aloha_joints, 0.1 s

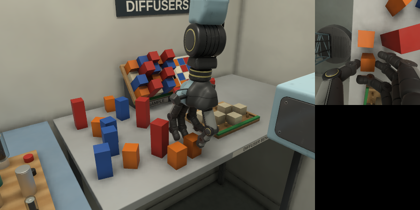R joints -7 39 5 139 24 1 -18, 463 101 923, 1 7 -100, 100 8 2, 38, tips 0 -31 176, 30 37 178, 0 30 179, -30 -17 149. Torso joints 655. Base. Camera 22 512 1286, 77 -50 -40, -55 -83 -2
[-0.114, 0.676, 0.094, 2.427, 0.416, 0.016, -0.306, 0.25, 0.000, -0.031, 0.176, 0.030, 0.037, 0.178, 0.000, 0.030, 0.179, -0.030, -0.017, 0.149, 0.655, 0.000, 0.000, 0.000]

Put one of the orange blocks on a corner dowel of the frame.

[-0.114, 0.676, 0.094, 2.427, 0.416, 0.017, -0.306, 0.13, 0.000, -0.020, 0.174, 0.030, 0.036, 0.178, 0.000, 0.015, 0.175, -0.030, -0.018, 0.149, 0.655, 0.000, 0.000, 0.000]
